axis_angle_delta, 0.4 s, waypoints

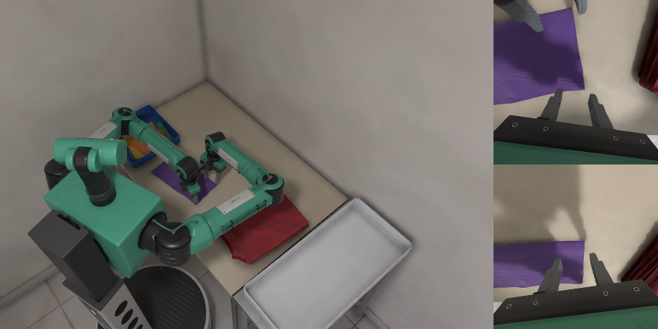R 531 -45 51, -26 0 -97, 2 -100 -1, 48. L 409 -29 50, 1 1 -100, -48 -88 -1, 45. Base. Camera -304 -755 1543, 52 33 -79, 53 -85 0

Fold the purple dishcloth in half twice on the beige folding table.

right position: 0.3 0.0 -2.8; rotation: 0.99 0.15 -0.01 1.1
left position: 0.1 -0.5 -2.8; rotation: 0.81 -0.42 -0.40 1.2
base: 0.0 0.0 0.0
